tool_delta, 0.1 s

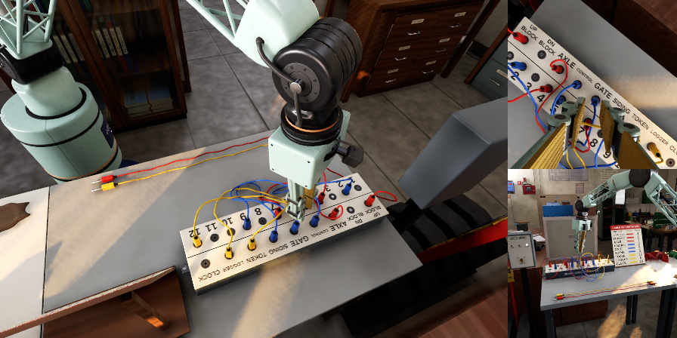R 129 517 306, 13 99 -1, -59 7 -81, 27. Base. Camera 700, 4 79 62, 100 -5 0

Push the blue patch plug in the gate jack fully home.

R501501511492490513500 B500500500
